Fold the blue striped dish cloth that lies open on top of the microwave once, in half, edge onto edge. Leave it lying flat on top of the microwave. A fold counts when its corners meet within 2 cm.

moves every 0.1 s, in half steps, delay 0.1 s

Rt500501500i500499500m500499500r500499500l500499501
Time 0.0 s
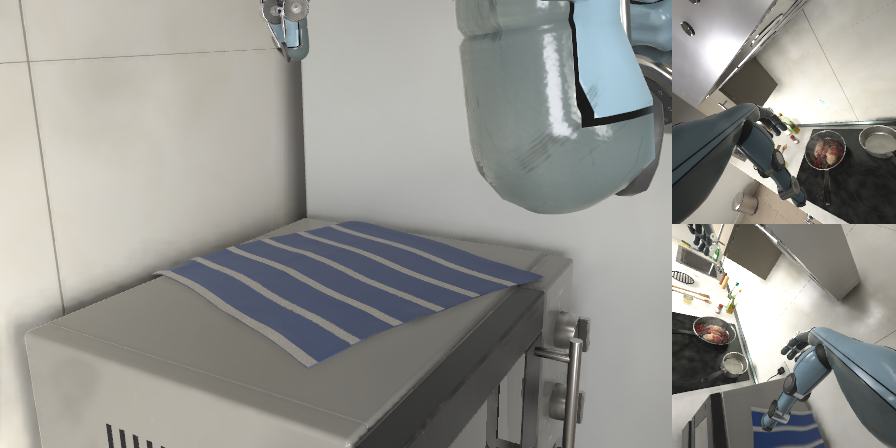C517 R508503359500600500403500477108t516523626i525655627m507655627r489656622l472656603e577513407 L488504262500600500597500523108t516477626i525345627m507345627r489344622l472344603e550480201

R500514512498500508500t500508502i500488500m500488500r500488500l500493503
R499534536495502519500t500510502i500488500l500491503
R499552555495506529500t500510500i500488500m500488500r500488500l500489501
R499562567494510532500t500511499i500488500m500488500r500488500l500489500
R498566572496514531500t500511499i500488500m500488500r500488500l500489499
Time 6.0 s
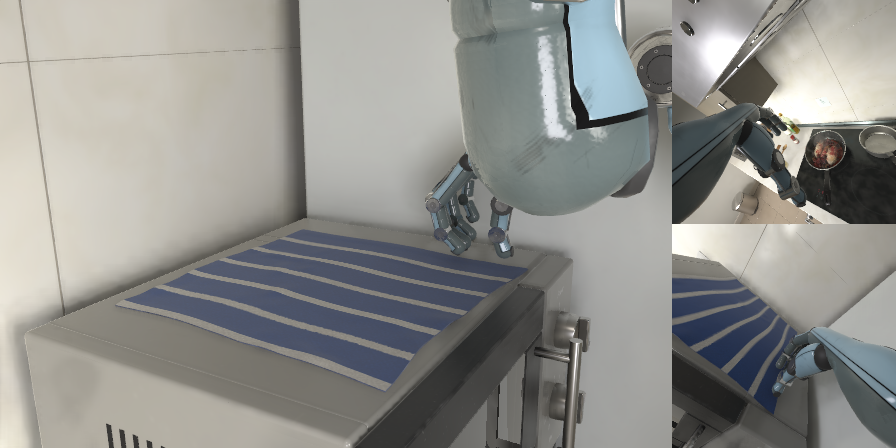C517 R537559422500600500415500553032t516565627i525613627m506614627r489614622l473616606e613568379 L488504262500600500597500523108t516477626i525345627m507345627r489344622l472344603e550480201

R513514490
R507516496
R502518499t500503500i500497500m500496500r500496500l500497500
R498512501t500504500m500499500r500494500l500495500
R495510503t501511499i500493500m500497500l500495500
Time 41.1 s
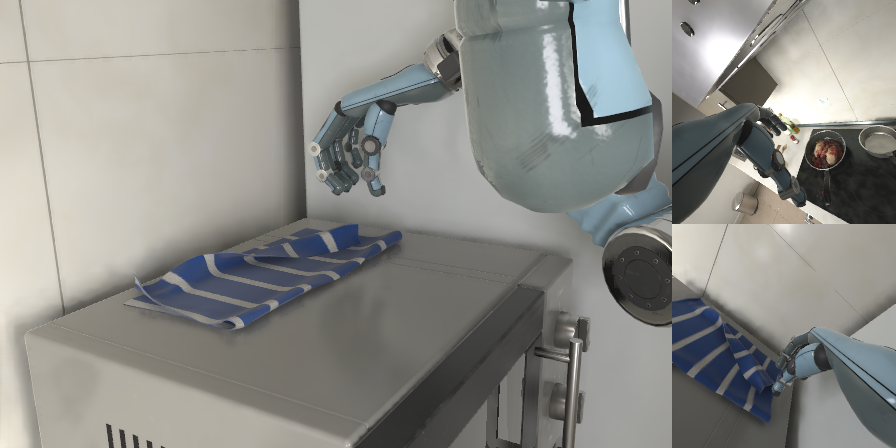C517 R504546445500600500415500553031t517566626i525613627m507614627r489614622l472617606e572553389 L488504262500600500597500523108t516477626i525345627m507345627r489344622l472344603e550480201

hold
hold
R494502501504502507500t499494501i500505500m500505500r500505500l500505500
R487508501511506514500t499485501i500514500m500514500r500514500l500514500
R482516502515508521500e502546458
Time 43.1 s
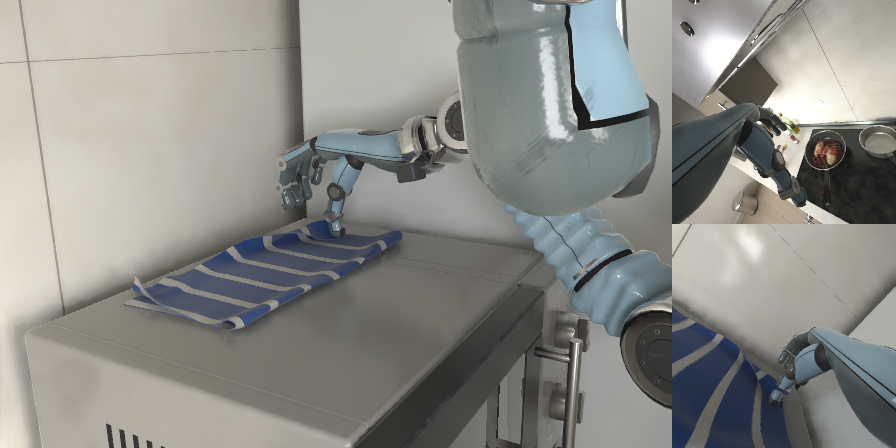C517 R490556454473594521426466558059t516552628i525627627m507627628r489628622l472631606e571566376 L488504262500600500597500523108t516477626i525345627m507345627r489344622l472344603e550480201

hold
hold
hold
hold
R500492500498500497500t500501500i500498500m500498500r500498500l500498500
R499482503495500492500t501503500m500499500r500494500l500494500
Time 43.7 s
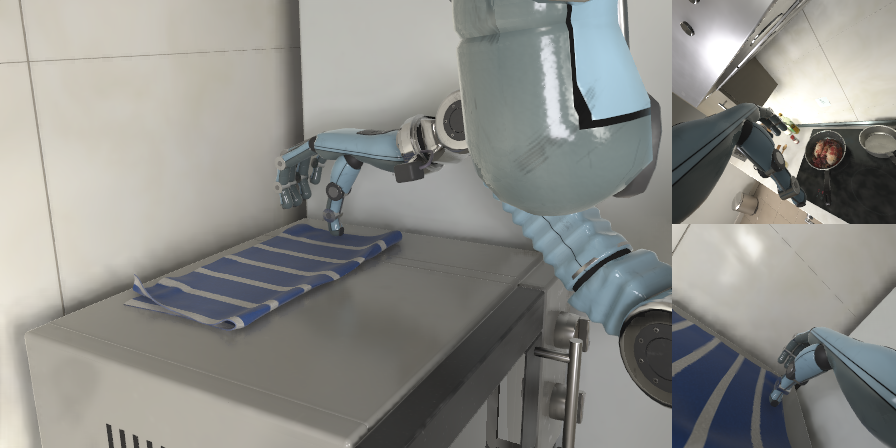C517 R490556454473594521426466558059t516552628i525627627m507627628r489628622l472631606e571565376 L488504262500600500597500523108t516477626i525345627m507345627r489344622l472344603e550480201

R498476508488498484500t500505500i500495500m500495500r500495500l500496500
R498476513482496478500t500512499i500488500m500488500r500489500l500489500
R499476517482496476500m500488500r500495500l500495500
R501482521482498476500i500495500m500498500r500496500l500495500
R502488518486498481500i500497500m500497500r500497500l500497500
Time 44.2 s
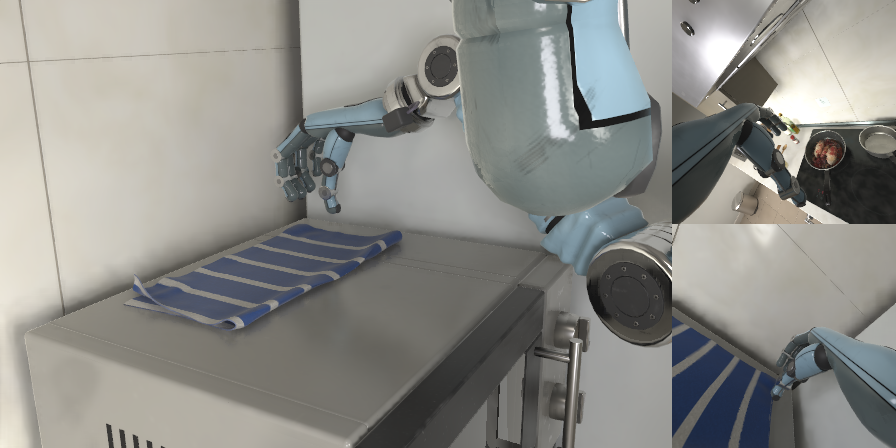C517 R490552457489599509420486559037t516562627i525616627m507616628r489617622l472620606e566553386 L488504262500600500597500523108t516477626i525345627m507345627r489344622l472344603e550480201

R501492513490498487500t501506499i500495499m500497499
R503496508496500493500t501500500i500498500m500497500
Rt500499500
R501500497500500500500
Ri500501500
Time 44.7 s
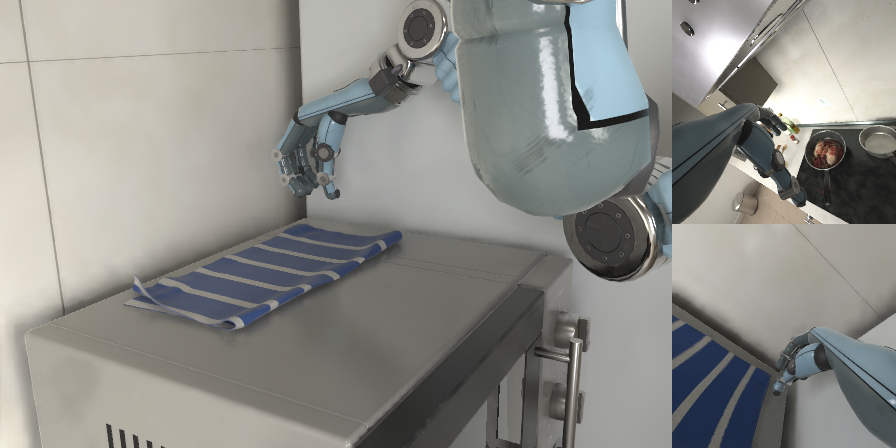C517 R491550460500600500419500559031t516566627i525612627m507614627r489614622l472617606e563543391 L488504262500600500597500523108t516477626i525345627m507345627r489344622l472344603e550480201

R498498497
R489496479
R478496457500498500500
R467494438500488500500
R459492426500478500500
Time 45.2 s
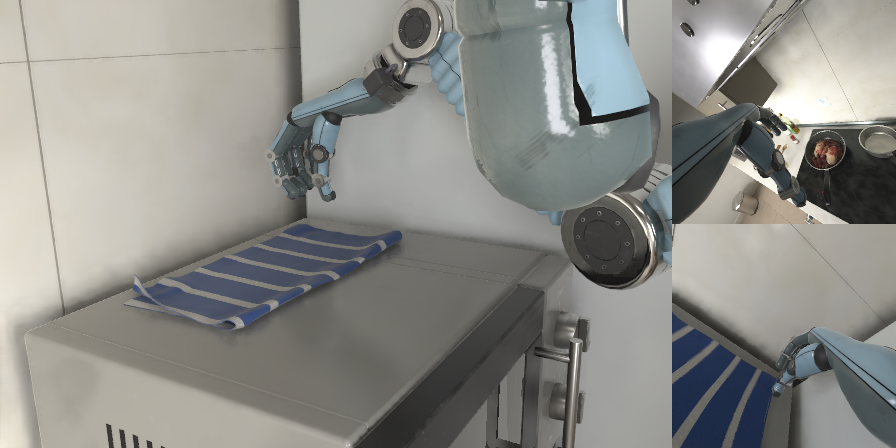C517 R488550455500600500419500558032t516565627i525613627m507614628r489614622l472617606e561545389 L488504262500600500597500523108t516477626i525345627m507345627r489344622l472344603e550480201

R458496420500472500500e477510479
R457496419500470500500
R456498421500470500500
R456500421498470501500
R458502420498470501500
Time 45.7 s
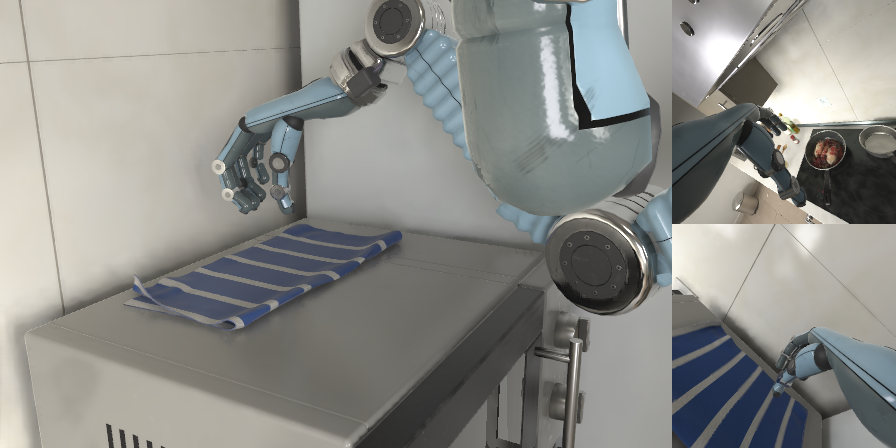C517 R475548432500600501406500533032t516565627i525613627m507614628r489614622l472617606e555548383 L488504262500600500597500523108t516477626i525345627m507345627r489344622l472344603e550480201

R458502420498470501500
R458506420499470498500
R457510423500470500500
R464510435498474501500
R473508449498480501500
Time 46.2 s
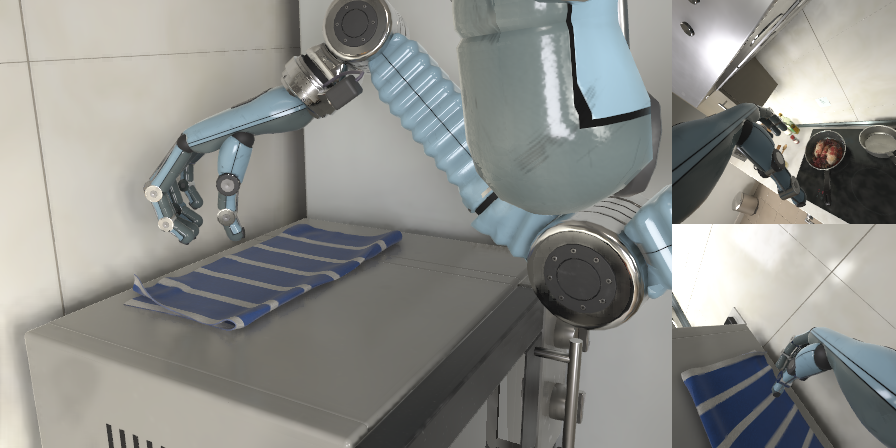C517 R463550410500600501400500505032t516565627i525613627m507614628r489614622l472617606e550548378 L488504262500600500597500523108t516477626i525345627m507345627r489344622l472344603e550480201

R482508464498486501500
R487506475498490501500
R494502487
hold
hold
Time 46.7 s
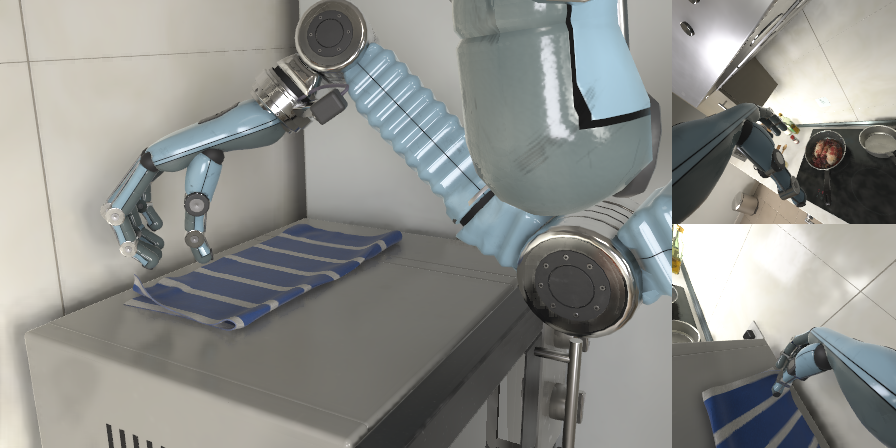C517 R459552402500600500400500495032t516565627i525613627m507614628r489614622l472617606e548548376 L488504262500600500597500523108t516477626i525345627m507345627r489344622l472344603e550480201

hold
hold
R499510498
R495522496
R485534495
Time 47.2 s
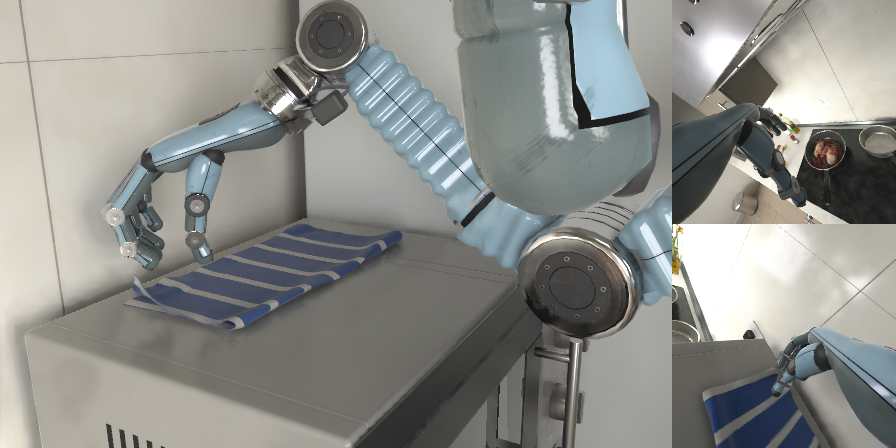C517 R459554402500600500400500496032t516565627i525613627m507614628r489614622l472617606e549549376 L488504262500600500597500523108t516477626i525345627m507345627r489344622l472344603e550480201

R477538493
R474528492
R478514495
R485504495
R489500497
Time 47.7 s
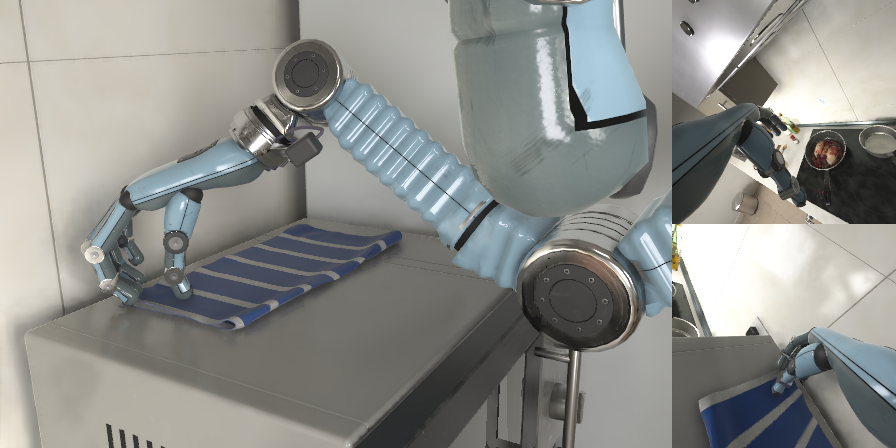C517 R453561401500600500400500496032t516565627i525613627m507614628r489614622l472617606e547549373 L488504262500600500597500523108t516477626i525345627m507345627r489344622l472344603e550480201

R494500499
hold
hold
hold
R502488499
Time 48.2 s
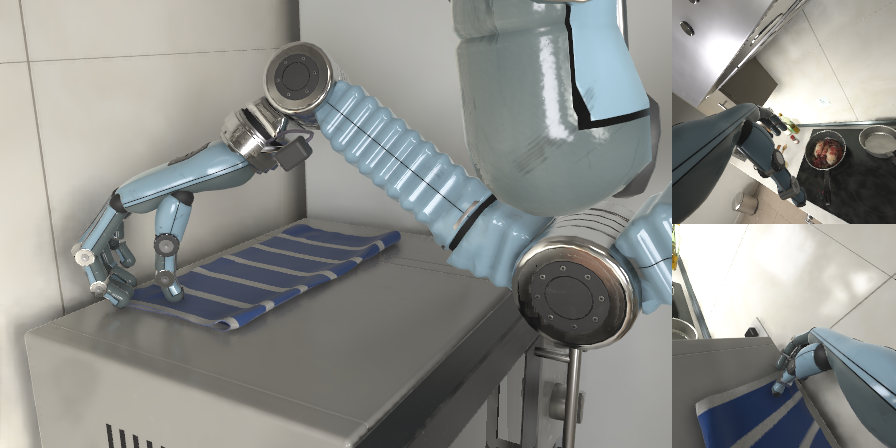C517 R452561401500600500400500496032t516565627i525613627m507614628r489614622l472617606e546549373 L488504262500600500597500523108t516477626i525345627m507345627r489344622l472344603e550480201

R501476502
R504460507
R508450514e486474508
R509456518
R507472519
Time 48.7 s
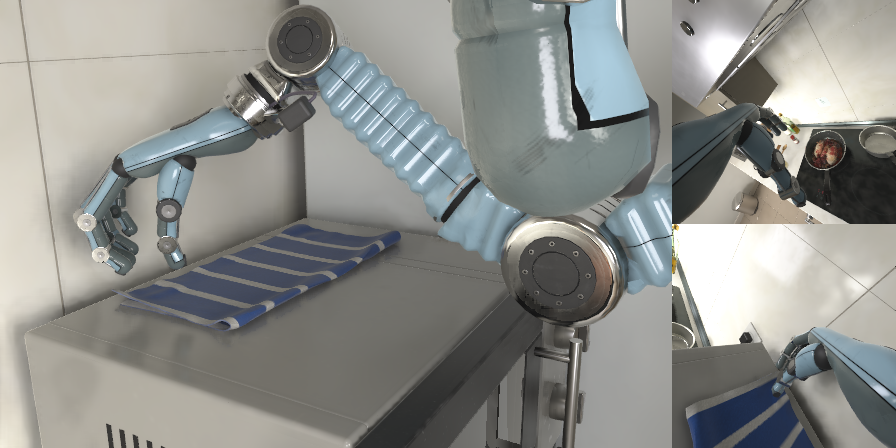C517 R453551404500600500400500496032t516565627i525613627m507614628r489614622l472617606e544544375 L488504262500600500597500523108t516477626i525345627m507345627r489344622l472344603e550480201

R505488511
R502494503
hold
hold
R517488497t500494501i500506500m500505500r500505500l500505500
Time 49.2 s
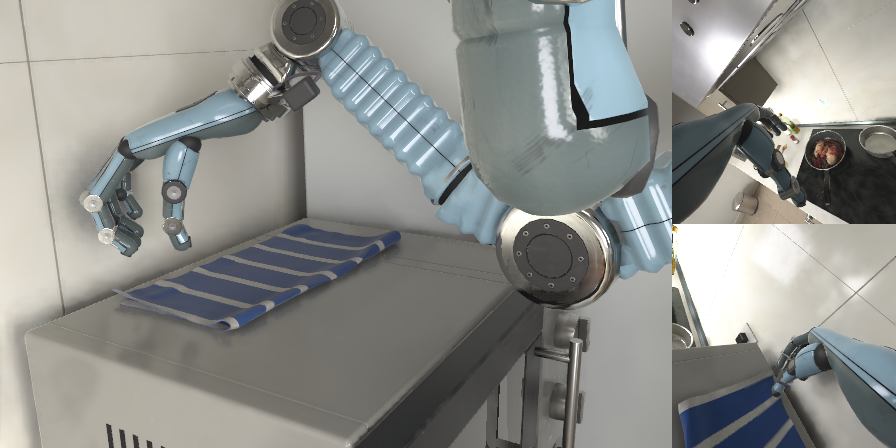C517 R453549405500600500400500496032t516565627i525613627m507614628r489614622l472617606e544542376 L488504262500600500597500523108t516477626i525345627m507345627r489344622l472344603e550480201

R537476496500502500500t500482501i500518500m500517500r500517500l500515500
R562472494500512500500t500472500i500526500m500527500r500528500l500528500
R584474491500522500500t500472501i500534500m500529499r500528501l500530498
R593478487499524498500t500474499m500525499r500525499l499525493
R594484484499524498500t500486499i500514499l500509497
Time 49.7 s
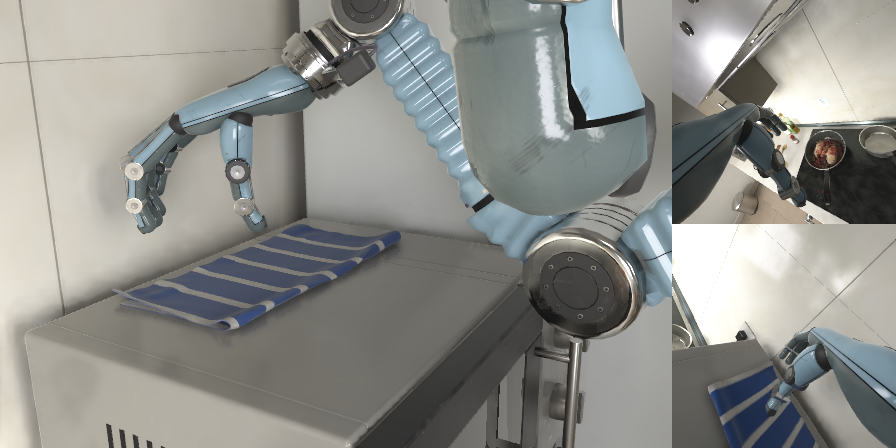C517 R471543403499600500400499509101t516533628i525651628m507648628r489649624l472654604e552551377 L488504262500600500597500523108t516477626i525345627m507345627r489344622l472344603e550480201

R592488481501526497500t500490498
R590492477498526497500
R579494475498520497500e547520515
R562498475498516497500e556508533
R546500479499512498500e549500533
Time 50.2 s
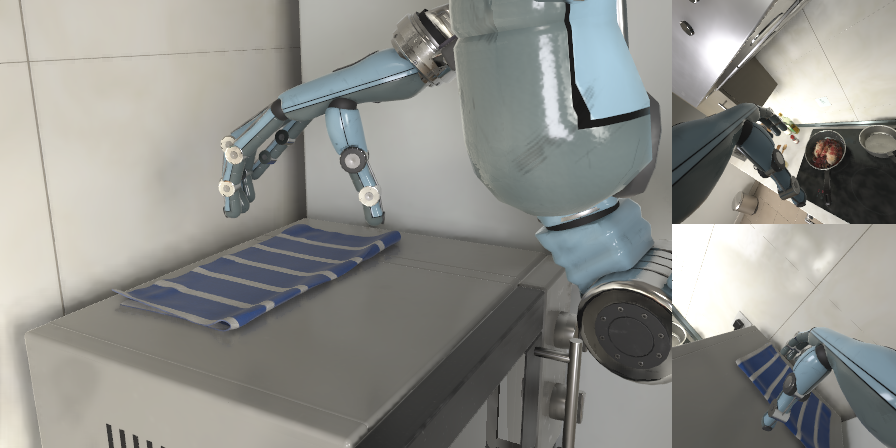C517 R493540397499600501405499530108t516523627i525655627m507655627r489656622l472656603e565559379 L488504262500600500597500523108t516477626i525345627m507345627r489344622l472344603e550480201

R530500484499508498500e535496526
R515500491e517494516
hold
hold
hold
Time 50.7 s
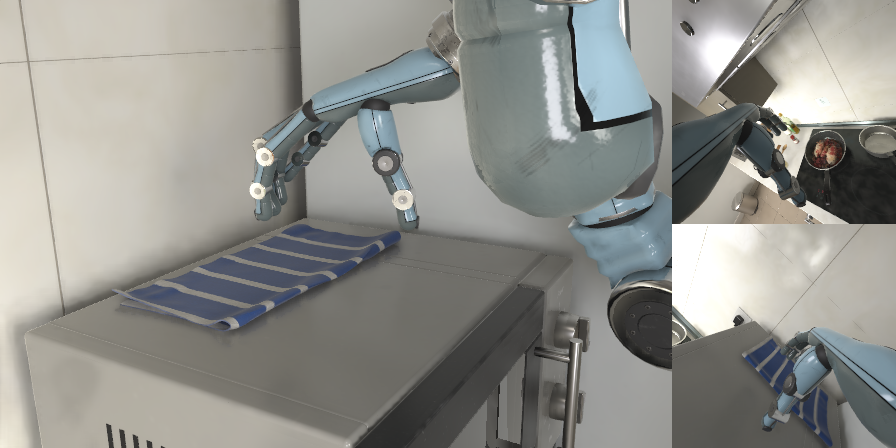C517 R497541395500600500406500534108t516523627i525655627m507655627r489656622l472655603e570559383 L488504262500600500597500523108t516477626i525345627m507345627r489344622l472344603e550480201

R476502503499504498500t500505500i500494500m500494500r500494500l501497503e501484516
R448504507499508498500t500509502i500488500m500488500r500488500l501491503e501466532
R424510510499510498500t500510501i500488500m500488500r500488500e486460527
R408514510499510498500t500509500i500495500m500495500r500495500
R403518511499512498500i500495500m500495500r500495500l499497499
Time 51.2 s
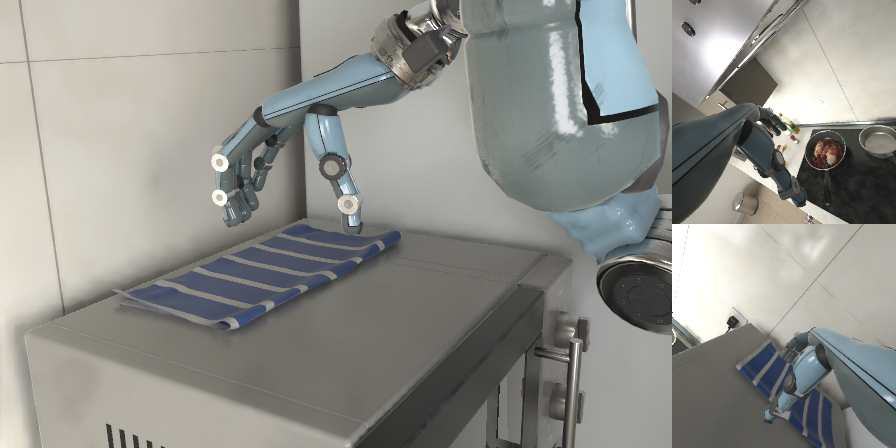C517 R484542397502600499408502539094t516532628i525643627m507643627r489644622l473646607e568553388 L488504262500600500597500523108t516477626i525345627m507345627r489344622l472344603e550480201

R403522511500514500500l499496499
R406528509500512500500
R411532508500512500500t500503499l500499500
R427532508500510500500t500502500
R447528505501508502500t500502500
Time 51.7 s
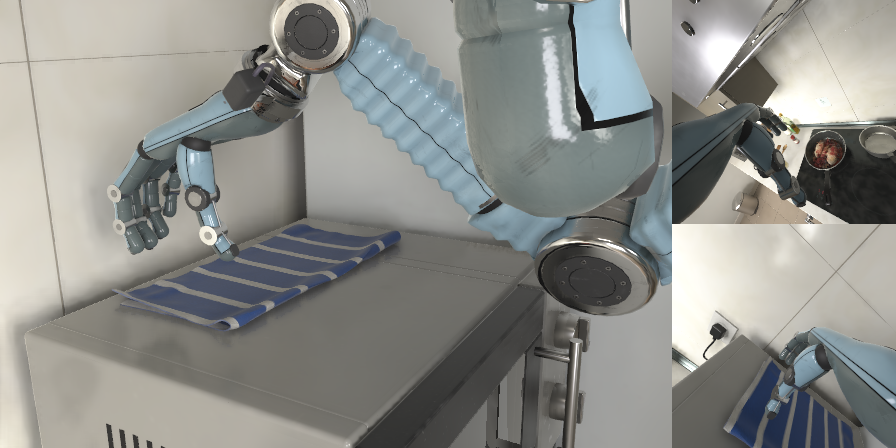C517 R457550400505600497414506550086t516536627i525639627m507639627r489640622l472643606e550545381 L488504262500600500597500523108t516477626i525345627m507345627r489344622l472344603e550480201

R463522502501506502500t500499499
R477514500t500501500i500498500m500499500
R488506500t500502500i499500500m499500500
Ri500501500
Rt500501500i500501500
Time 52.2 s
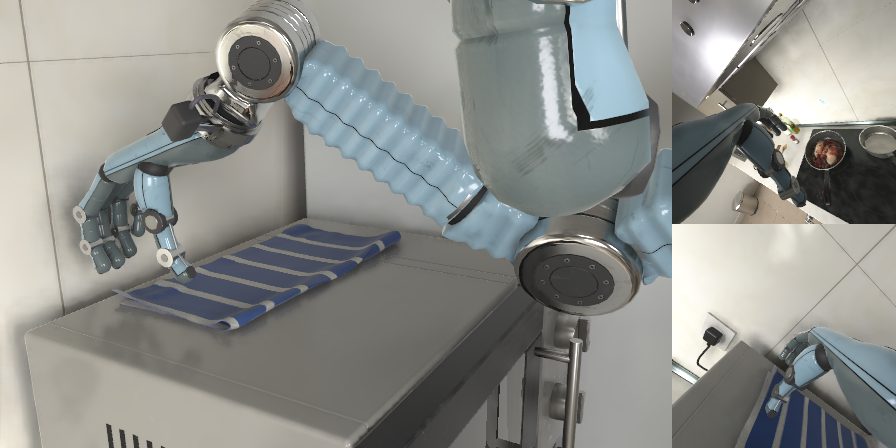C517 R451554400505600497415506553084t516539627i524639627m506639627r489640622l472643606e547544378 L488504262500600500597500523108t516477626i525345627m507345627r489344622l472344603e550480201

R502500499
R502502499500502500500m501500500
R509508499499506498500
R513514499499510498500
R512520500499508498500
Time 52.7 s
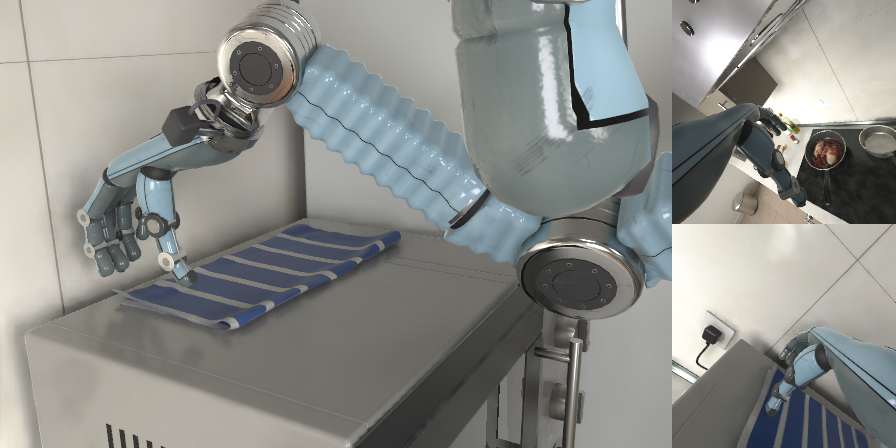C517 R453556400505600497418506556084t516539627i525639627m507639627r489640622l472643606e547545378 L488504262500600500597500523108t516477626i525345627m507345627r489344622l472344603e550480201

R506522499
R503518501
R503514501
R502508499
R501504497
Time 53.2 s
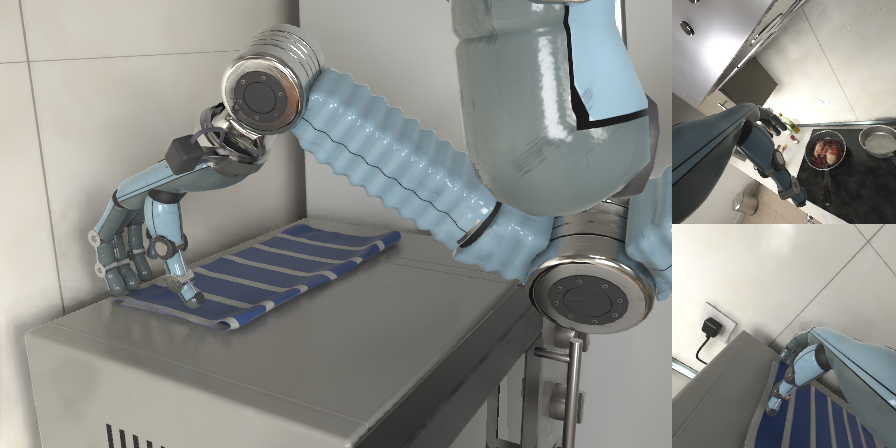C517 R454560400506600496418507557084t516539627i525639627m507639627r489640622l472643606e549548377 L488504262500600500597500523108t516477626i525345627m507345627r489344622l472344603e550480201

R502502496
R507500496
R508500495
R508500495
R508500495
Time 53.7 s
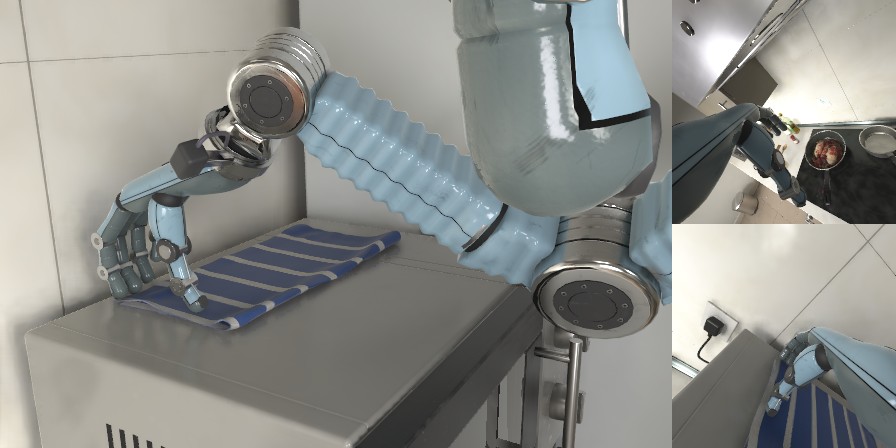C517 R455561399506600496418507557084t516539627i525640627m507639627r489640622l472643606e550549377 L488504262500600500597500523108t516477626i525345627m507345627r489344622l472344603e550480201

R507500496
hold
Ri500499501
R502500499
hold
Ri501500500r500496500l500496500
R498500501500500500500t500504500i500497500m500498500r500494500l500494500
R497502502t500508501i500494500m500496500
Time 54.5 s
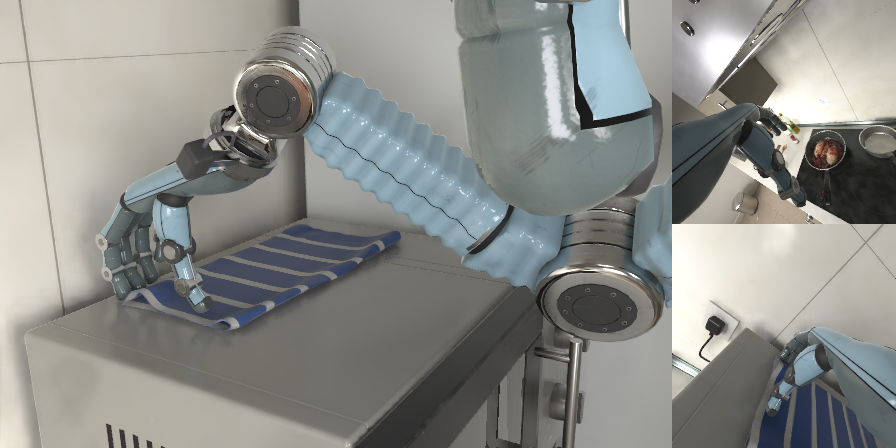C517 R456561399506600496418507557084t516539627i525640628m507639627r489639622l472641606e551549378 L488504262500600500597500523108t516477626i525345627m507345627r489344622l472344603e550480201

R496500500t500515501i499489501m500493500r500497500
R497500502t500518501i499486501m500491500r500496500l500497500
R495500503t500518500i499486500m500491500r500494500l500495500
R495500503i500489500m500491500r500491500l500492500
R495500503t500491499i501503499m500499500r500498500l500498500
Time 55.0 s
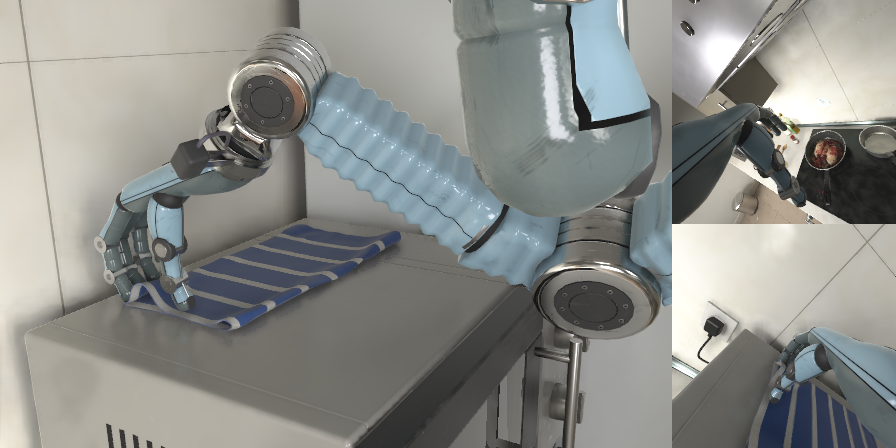C517 R455561400505600496418507557051t516559629i524625628m507629627r489631622l472634607e550549377 L488504262500600500597500523108t516477626i525345627m507345627r489344622l472344603e550480201

R495500503499500498500t500492499i501502499m500497500r500495500l500496500
R495500503t500491499i501506499m500501500r500499500l500499500
R495500503t500499500i500501500r500495500l500495500
R496498505t500502500i500498500m500499500r500494500l500493500
R498498504499500498500t500506500i500494500m500498500l500494500
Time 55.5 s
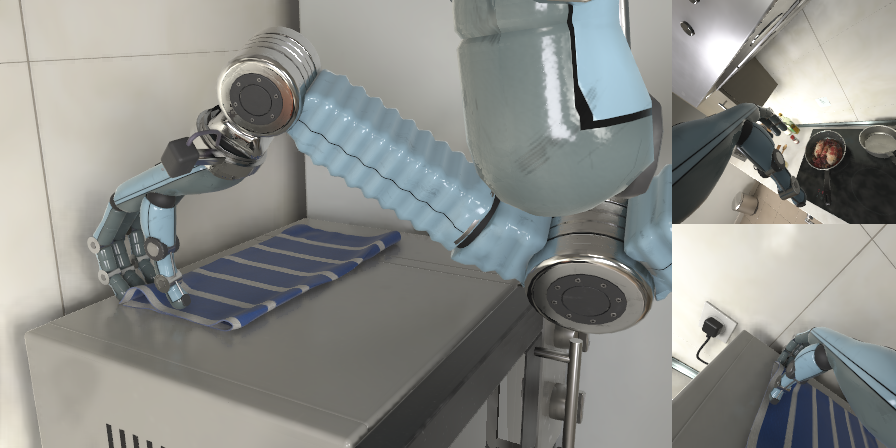C517 R453561401506600496418508557055t516554628i525626627m507625627r489625622l472628606e548547377 L488504262500600500597500523108t516477626i525345627m507345627r489344622l472344603e550480201

R497500502t500513500i499490500m500495500
R495500503499500498500t500515499i499489500m500494500r500498500l500498500
R495498503t501519497i499487499m500491499r500497500l500497500
R495498503499500498500t501519495i499485498m500488498r500493500l500493500
R496500505499500498500t500509497i500492499m500492499r500495500l500495500
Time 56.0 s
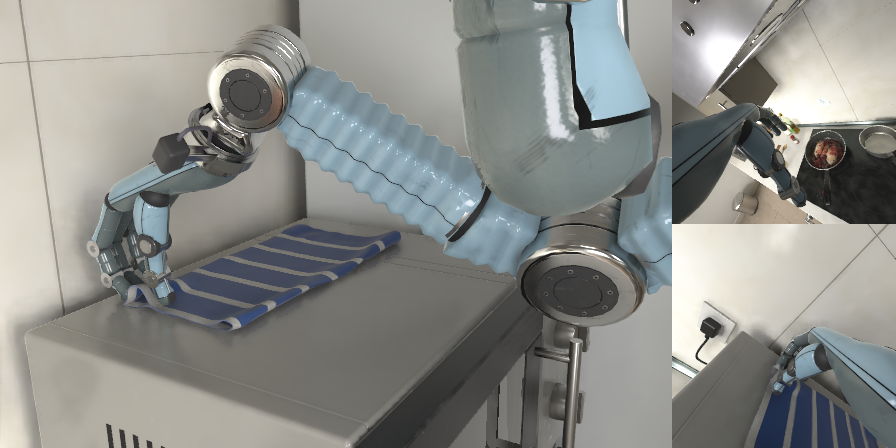C517 R452561402508600495418510557022t517574626i524609626m507616626r489617622l472620606e546545377 L488504262500600500597500523108t516477626i525345627m507345627r489344622l472344603e550480201

R495500503499500498500t499495501i501501501m500496501r500496500
R495498503t499486503i501508502m500501502l500499500
R495498503t499490504i501504501m500498501r500496500l500496500
R497500502
R497500502t500502499i500498500m500499500r500493500l500493500
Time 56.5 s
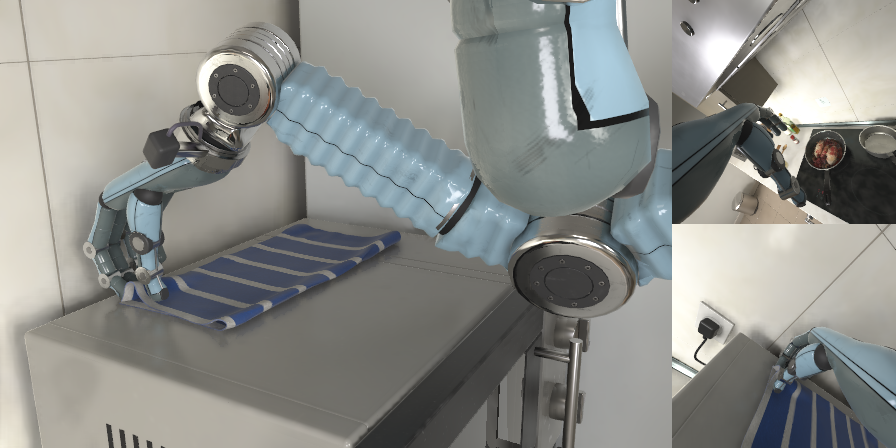C517 R450561403509599494419511557023t516570628i525609627m507610627r489611622l472613606e545543377 L488504262500600500597500523108t516477626i525345627m507345627r489344622l472344603e550480201

R497500502t501510498i499493499m500498499r500494500l500494500
R497500502501500502500t501517496i499489499m500496499
R497498502502500503500t502521493i499487497m499493498
R497498502502500503500t502515490i499486497m499490498r500497500l500497500
R498498501502500503500t501512494m500491499r500492500l500492500
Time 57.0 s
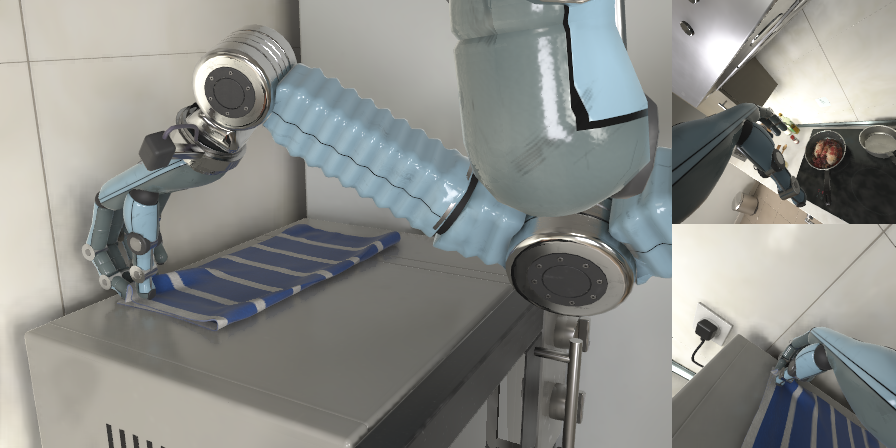C517 R449561404508600495418509557000t517585624i524600626m506604626r489604622l472607606e544543377 L488504262500600500597500523108t516477626i525345627m507345627r489344622l472344603e550480201

R498500501502500503500
R498500501503500505500t502513495i498488498m500495500
R498500501t502514493i498487496
R501500502501500502500t502515493i498486496m500494499r500498500l500499500
R500498500l500498500
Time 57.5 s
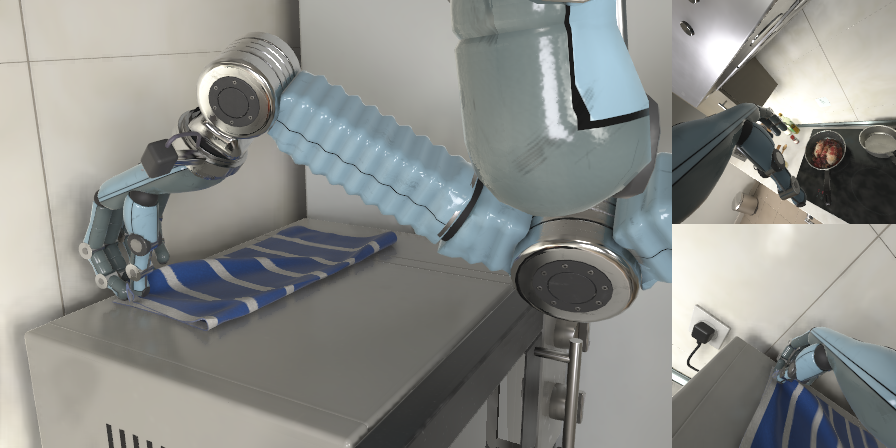C517 R448561404505600497418506557000t516586624i525599627m506600626r489597622l472599606e545545377 L488504262500600500597500523108t516477626i525345627m507345627r489344622l472344603e550480201

Ri497486496m500493499
Rt502516492i497485495m499493498r500498500l500498500
hold
R503498501
R508488497501500502500m500493498
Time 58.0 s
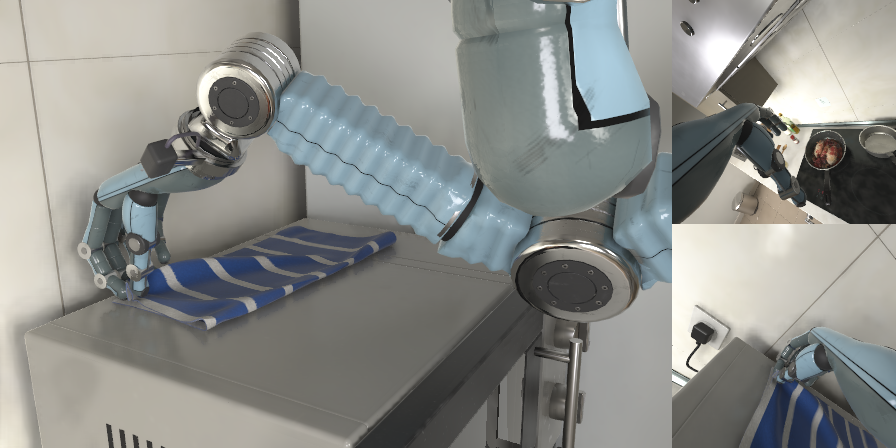C517 R448561404505600497418505557000t516586624i526598627m506599626r489594622l472597606e545544377 L488504262500600500597500523108t516477626i525345627m507345627r489344622l472344603e550480201

R517474494
R535460488502500503500
R552452482502500503500
R565456476502500503500m500492498
R569466474l500499500
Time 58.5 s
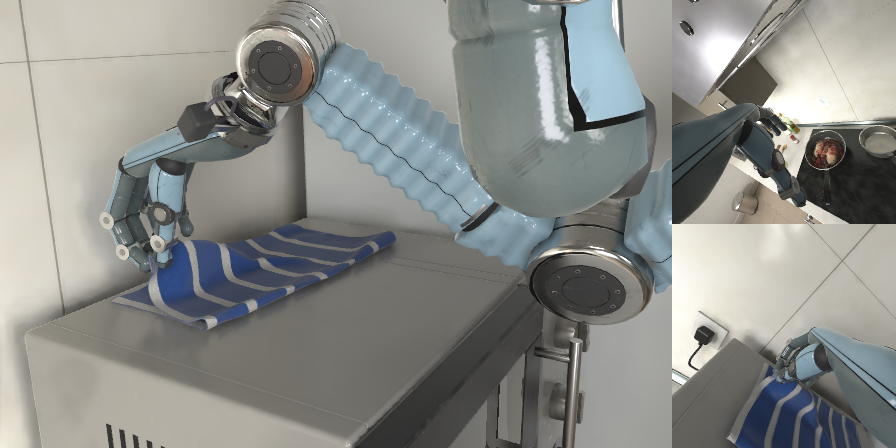C517 R459551401501600499418501557000t516586624i526598627m507599626r489593622l472596606e551547380 L488504262500600500597500523108t516477626i525345627m507345627r489344622l472344603e550480201

R559482478501500502500
R540496485t503517491
R508504495
R479510504
R458522507
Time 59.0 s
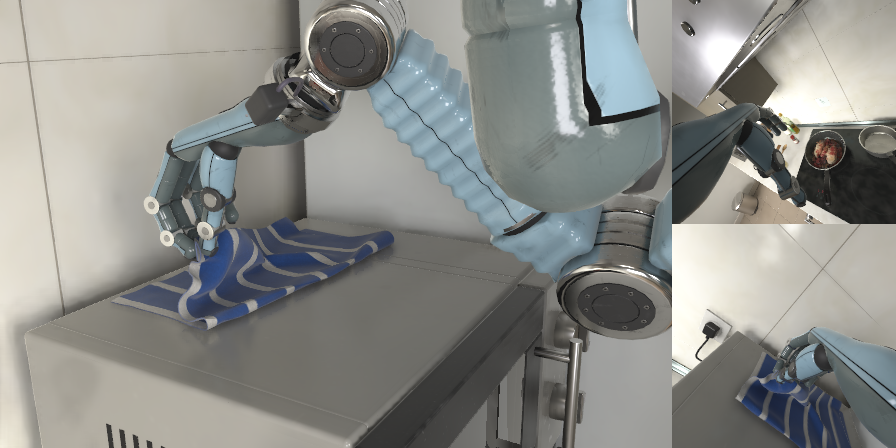C517 R465549398500600500418500557000t516586624i526598627m507599626r489593622l472596606e555550381 L488504262500600500597500523108t516477626i525345627m507345627r489344622l472344603e550480201

R450534507
R461536505
R478532502
R488526500
R496522500
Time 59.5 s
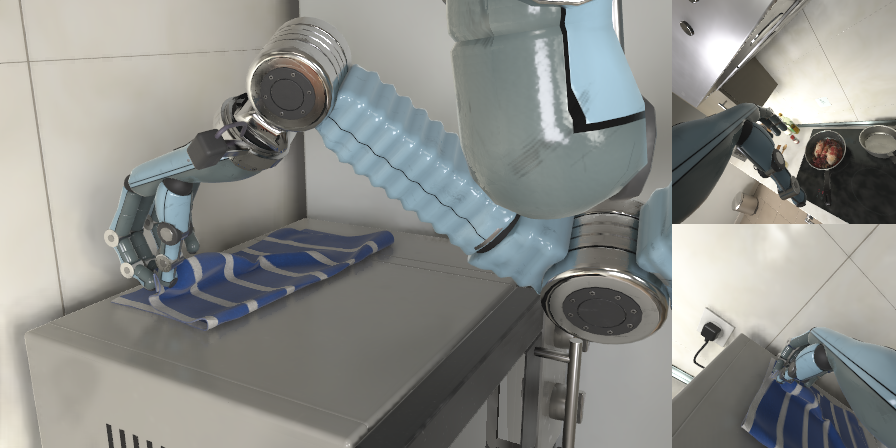C517 R456558399500600500418501557000t516586624i526598627m507599626r489593622l472596606e552551378 L488504262500600500597500523108t516477626i525345627m507345627r489344622l472344603e550480201

R497512499
hold
hold
hold
R501484502
R503466505
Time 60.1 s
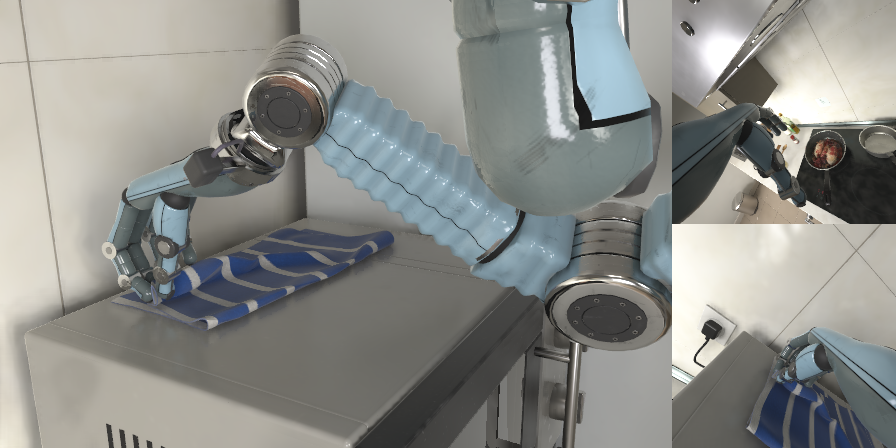C517 R456559399500600500418500557000t516586624i526598627m507599626r489593622l472596606e552551378 L488504262500600500597500523108t516477626i525345627m507345627r489344622l472344603e550480201

R508446509
R516434514
R531432512
R546442509
R560458503
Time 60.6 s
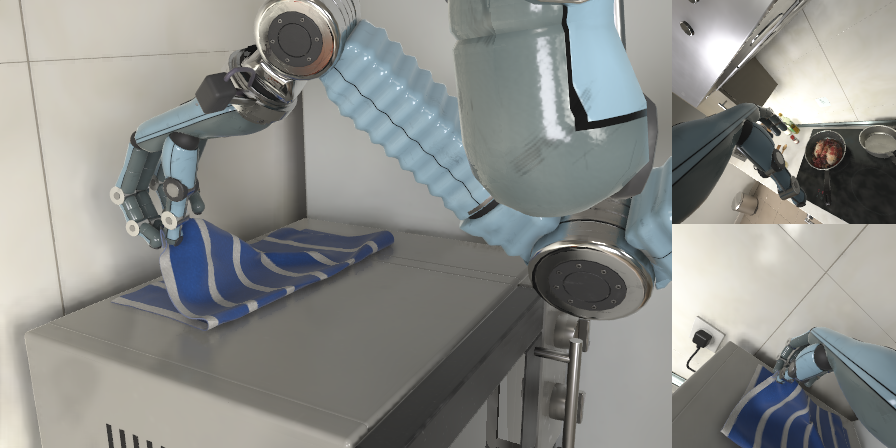C517 R460544402500600500418500557000t516586624i526598627m507599626r489593622l472596606e551545382 L488504262500600500597500523108t516477626i525345627m507345627r489344622l472344603e550480201

R570474495
R574492487
R572508484
R560516484
R546518483
